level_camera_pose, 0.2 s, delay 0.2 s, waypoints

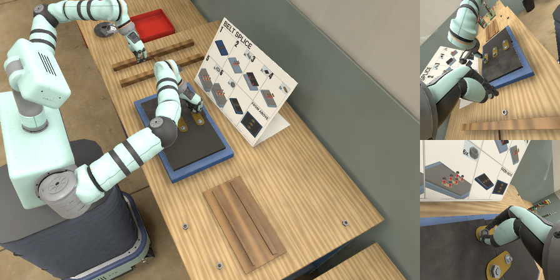R -57 976 789, 1 100 0, 90 -1 -44, 6, tips 13 27 105, 13 53 106, 5 38 53. L -276 884 966, -1 100 0, -78 -1 63, 0, tips 11 -41 102, 17 -35 103, 3 -39 104. Base. Camera 1887, 0 83 55, 100 0 0
R486744447501600500590499456006t500500500i500500500m500500500 L431721491499600500422499563000t500500500i500500500m500500500 B500500500

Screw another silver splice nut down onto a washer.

R486744447501600500589499455016t500491500i500508500m500500502 L431721491499600500422499562000t503494498i500502499m501503498
